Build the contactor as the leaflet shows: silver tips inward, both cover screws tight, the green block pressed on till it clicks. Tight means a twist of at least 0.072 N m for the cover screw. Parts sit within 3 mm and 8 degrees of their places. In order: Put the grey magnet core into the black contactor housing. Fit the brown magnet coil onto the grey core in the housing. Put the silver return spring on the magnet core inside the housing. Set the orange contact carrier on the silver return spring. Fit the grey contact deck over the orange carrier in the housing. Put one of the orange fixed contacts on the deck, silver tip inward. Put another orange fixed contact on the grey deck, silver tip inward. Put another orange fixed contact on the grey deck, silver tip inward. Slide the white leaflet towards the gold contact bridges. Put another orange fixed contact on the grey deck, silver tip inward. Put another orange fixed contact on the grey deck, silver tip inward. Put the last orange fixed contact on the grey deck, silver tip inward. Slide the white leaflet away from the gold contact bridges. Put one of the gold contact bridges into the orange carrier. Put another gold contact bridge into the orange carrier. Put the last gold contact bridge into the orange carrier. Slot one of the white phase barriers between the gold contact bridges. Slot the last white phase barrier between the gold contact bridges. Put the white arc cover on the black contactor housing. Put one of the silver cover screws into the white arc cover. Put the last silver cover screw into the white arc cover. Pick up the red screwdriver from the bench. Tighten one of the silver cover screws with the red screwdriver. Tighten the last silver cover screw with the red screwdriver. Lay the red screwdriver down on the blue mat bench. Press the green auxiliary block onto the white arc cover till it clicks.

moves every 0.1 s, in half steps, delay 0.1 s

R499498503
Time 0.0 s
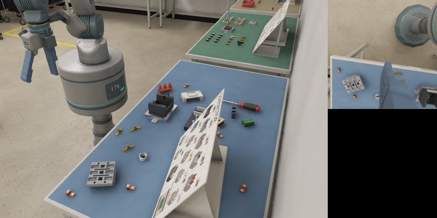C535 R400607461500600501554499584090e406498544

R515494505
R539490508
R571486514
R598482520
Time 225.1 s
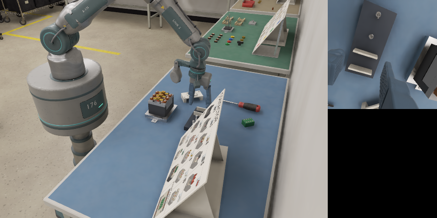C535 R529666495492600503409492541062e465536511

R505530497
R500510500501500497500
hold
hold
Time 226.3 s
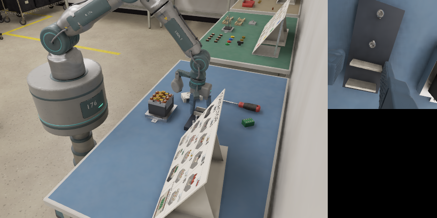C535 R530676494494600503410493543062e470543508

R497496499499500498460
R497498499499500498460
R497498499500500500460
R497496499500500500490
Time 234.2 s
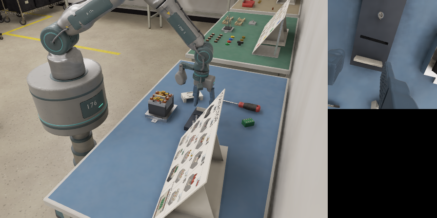C535 R534672503494600503410493543062e470542514

R496522500
R497512499
hold
hold
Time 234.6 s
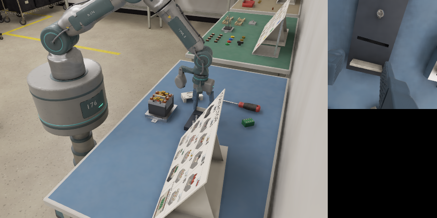C535 R534676503494600503410493543062e471544514

R497496499500502500460
R497496499500502500460
R497498499500500500460
hold
hold
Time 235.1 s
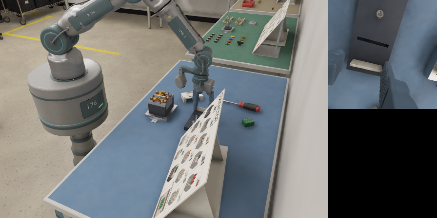C535 R534676503494600503410493544062e472544514

hold
R497496499500500500460
R497496499500500500490
R497496499500500500490
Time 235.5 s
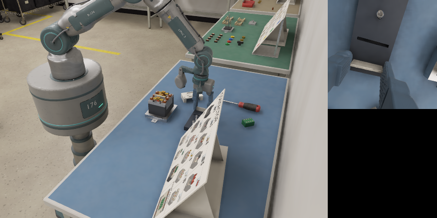C535 R534676503493600503410493543051e472544514

R496496502499500498490
hold
hold
R497498499
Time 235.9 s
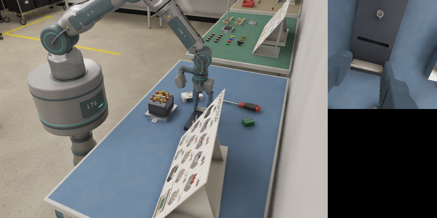C535 R534676503494600502410494543051e471544514

hold
hold
R497490499
R497480499
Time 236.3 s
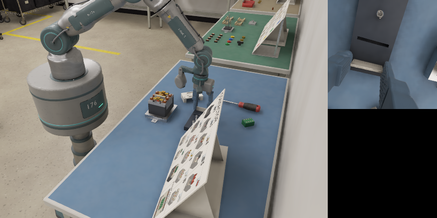C535 R534676503494600503410494543051e471544514

R497468499
R496458500
R492438502
R481422502
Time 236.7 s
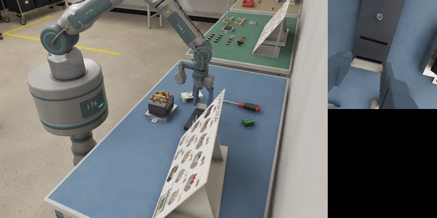C535 R534670503494600503410494543051e469541514

R451420508
R417432516
R392450521
R382464522
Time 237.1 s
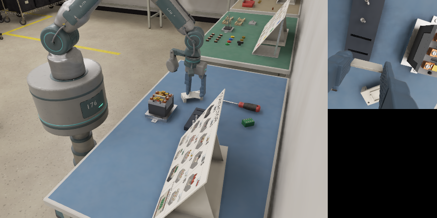C535 R522655505495600502410495543051e459527516

R377472522499502503500
R380476522
R388490521
R404510518
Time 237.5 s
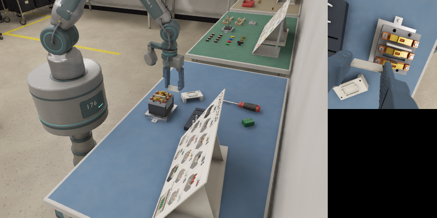C535 R499650510495600502410495544051e444513519

R441532511
R475540503
R494528501
hold
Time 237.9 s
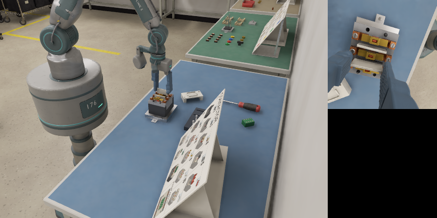C535 R489656512494600502410494544051e441512520

R496498500499500498500
hold
hold
hold
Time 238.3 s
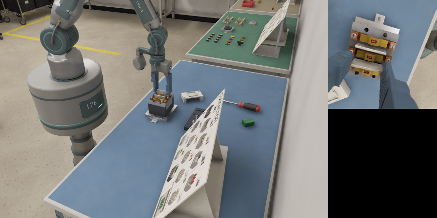C535 R488657512494600502410494544051e442512520

R500502500502498504500
R498504501
R497506499
R497506499
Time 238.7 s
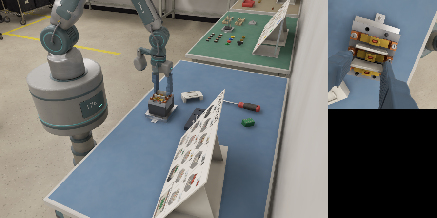C535 R489658512492600502410492543051e443513519

R497506499
R497508499501500502500
R497498499501500502500
hold
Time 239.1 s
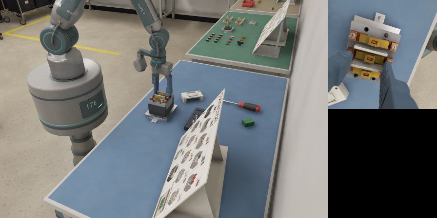C535 R489659512492600502410492543051e444514519

hold
hold
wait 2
R498498501499500503500
hold
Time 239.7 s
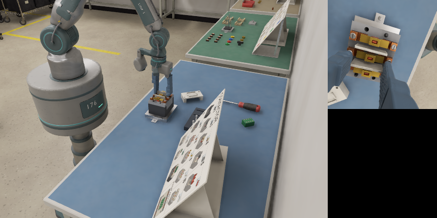C535 R489659512492600502410492543051e444514519

R498500501499500503500
hold
hold
hold
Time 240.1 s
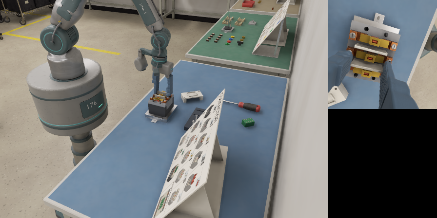C535 R489659512490600502410490543051e445514520

R498498501500500500514
R496496502500500500506
hold
hold
hold
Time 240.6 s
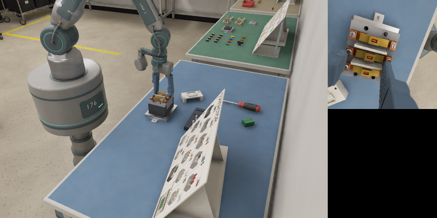C535 R489659512490599502410490543057e445514520

hold
hold
R497498499
hold
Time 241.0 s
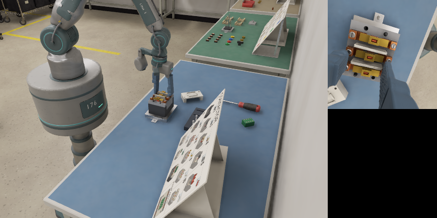C535 R489659512490599502410490543057e445514520

hold
R496494500
R496492500
R496486500
R497482499
R497474499
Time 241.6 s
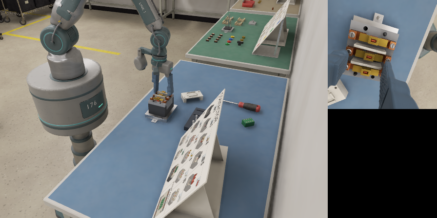C535 R488658512490600502410490543057e444513520

R500468500500502500500
R511458510499508498500
R526458521501518497510
R552488541500534496500
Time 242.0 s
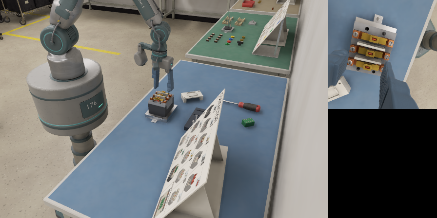C535 R489652513491600502411491545057e440511521

R575526557500548496500
R590552568498556494500
R593554569498558494500
R590552569499558493500
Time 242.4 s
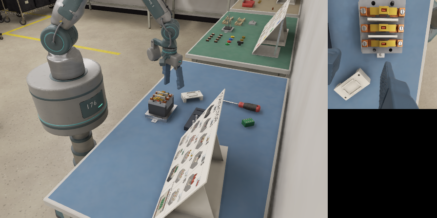C535 R501653521493600503425493566067e448516525

R587552567498556493500
R585550564497554493500
R578548558497550494500
R557542541498538495500
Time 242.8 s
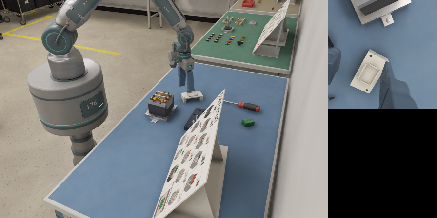C535 R522666536498600501461498592067e461529533

R532536525499522496500
R512520511501510496500
R503506503
hold
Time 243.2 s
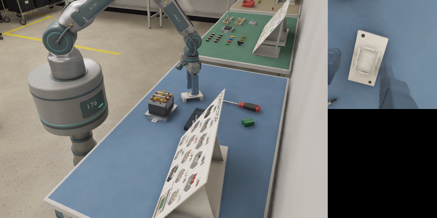C535 R530673543499600500479500598067e468537537

hold
R495500497
R493506494
R495516495
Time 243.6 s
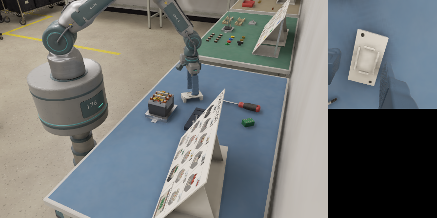C535 R530674543500600500480500598067e468537537

R496524497
R498526500
R498522500
R498510500
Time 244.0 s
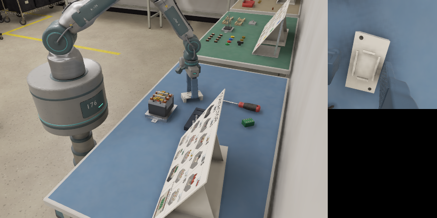C535 R530678542500600500480500598067e470540537

R496502499
hold
R496498499500500498460
R498498500500500498460
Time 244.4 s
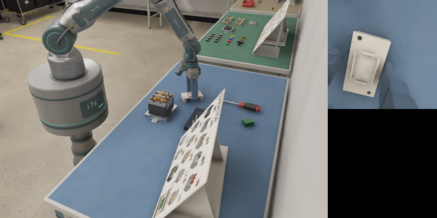C535 R530680542500600500480500598067e470541537

R498496500500500500460
R498496500500500500460
R498498500500500500490
R496498499500500500490
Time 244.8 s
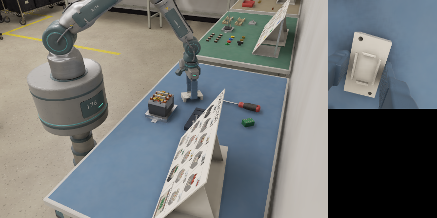C535 R530680542501600500480500598053e470541537

R496496499500500500490
hold
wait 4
R498474500
R498446500
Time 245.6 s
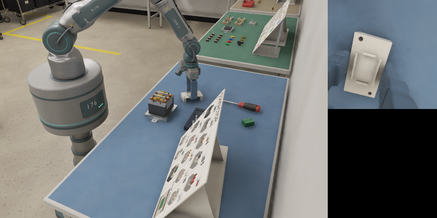C535 R530680542500600500480500598053e470541537

R498412500
R494394499500498500500
R484386489500492500500
R467396475500484500500
